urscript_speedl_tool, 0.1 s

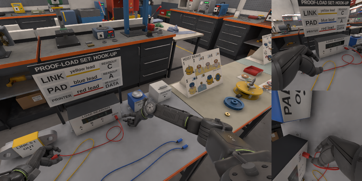R -68 611 507, -99 11 7, 11 99 6, 12, tips 13 22 105, 13 57 105, 5 37 61, -8 34 53, -18 32 49. L -304 523 250, 47 78 42, 48 17 -86, 11, tips 13 -22 104, 13 -56 105, 5 -36 63, -8 -33 56, -18 -33 50. Base. Head -29 38. Camera 1510, 0 62 79, 100 0 0

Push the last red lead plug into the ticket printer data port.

speedl(in_tool([-0.037, -0.056, -0.019, -0.24, -0.36, -0.47]), a=5) # right
rq_move(218) # right
set_thumb([0.000, 0.000, 0.000]) # right
set_index([0.000, 0.000, 0.000]) # right
set_middle([0.000, 0.000, 0.000]) # right
set_ring([0.000, 0.003, 0.009]) # right
set_little([0.000, 0.000, 0.000]) # right
speedl(in_tool([0.000, 0.000, 0.000, 0.00, 0.00, 0.00]), a=5) # left
rq_move(221) # left
set_thumb([0.000, 0.000, 0.000]) # left
set_index([0.000, 0.000, 0.000]) # left
set_middle([0.000, 0.000, 0.000]) # left
set_ring([0.000, 0.000, 0.000]) # left
set_little([0.000, 0.000, 0.000]) # left
set_base([0.000, 0.000, 0.00])
set_head([0.00, 0.00])
